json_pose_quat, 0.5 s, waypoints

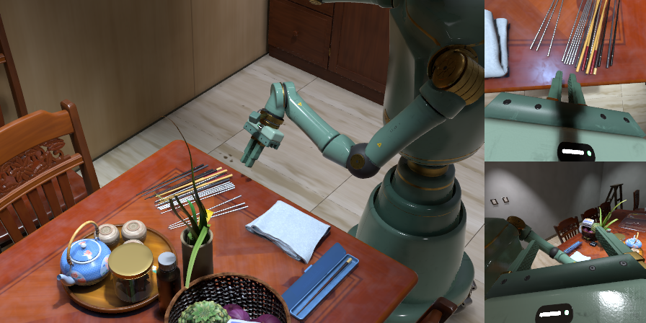R 418 -84 511, -6 100 -7, 99 7 11, 110. L 566 96 70, 49 31 -82, 51 -86 -3, 13. Camera 710 1598 1317, -7 -77 -64, -100 8 1
{"right": {"position": [0.418, -0.084, 0.511], "rotation": [0.470, -0.472, -0.559, -0.494], "gripper": 0.110}, "left": {"position": [0.566, 0.096, 0.070], "rotation": [0.093, -0.920, -0.248, -0.289], "gripper": 0.013}}

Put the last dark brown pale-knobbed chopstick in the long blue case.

{"left": {"position": [0.615, 0.033, 0.023], "rotation": [0.080, -0.924, -0.228, -0.295]}}
